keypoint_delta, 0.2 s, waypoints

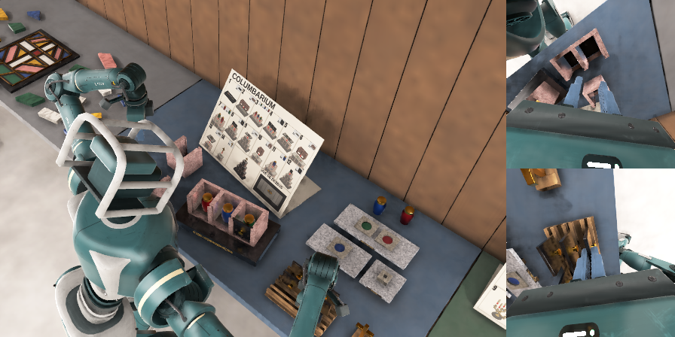R 202 1225 586, 0 100 0, -65 0 -76, 5. L -292 1087 1077, 0 100 0, -9 0 100, 31. Base. Camera 1308, 3 75 66, 100 -4 0

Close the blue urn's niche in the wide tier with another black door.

R500468500497500496503500504 L500500500
